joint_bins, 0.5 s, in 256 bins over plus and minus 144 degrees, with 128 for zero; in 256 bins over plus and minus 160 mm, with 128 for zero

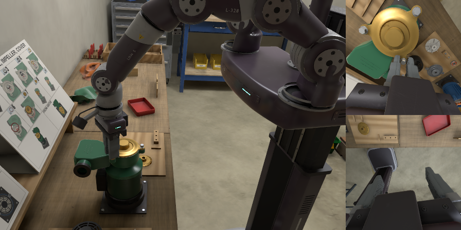R joints 43 2 22 126 0 30 -43, 256 -374 391, 0 0 -100, 0 -100 0, 94. L joints -17 54 23 66 0 37 -141, 519 46 220, -1 0 -100, -38 92 0, 17. Torso joints 910. Base. Camera 531 716 732, -23 -83 -50, -97 23 6

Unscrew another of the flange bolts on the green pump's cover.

128 128 128 128 128 128 128 255 128 128 128 128 128 128 128 0 128 128 128 128
